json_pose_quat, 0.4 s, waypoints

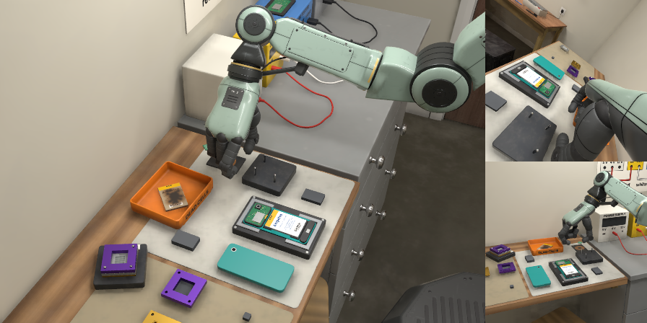R 655 59 48, -3 1 -100, 26 97 0, 30, tips 22 23 129, 22 90 130, 8 53 90, -13 49 79. Base. Camera 495 897 835, 13 -73 -68, -98 -18 0
{"arm": {"position": [0.655, 0.059, 0.048], "rotation": [0.014, -0.132, -0.991, -0.004], "gripper": 0.030, "thumb": [0.022, 0.023, 0.129], "index": [0.022, 0.090, 0.130], "middle": [0.008, 0.053, 0.090], "ring": [-0.013, 0.049, 0.079]}, "base": [0.000, 0.000, 0.000]}

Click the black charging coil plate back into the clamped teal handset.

{"arm": {"position": [0.698, 0.011, 0.028], "rotation": [0.001, -0.131, -0.991, -0.002], "thumb": [0.022, 0.023, 0.128], "index": [0.022, 0.091, 0.130], "middle": [0.008, 0.053, 0.089]}}
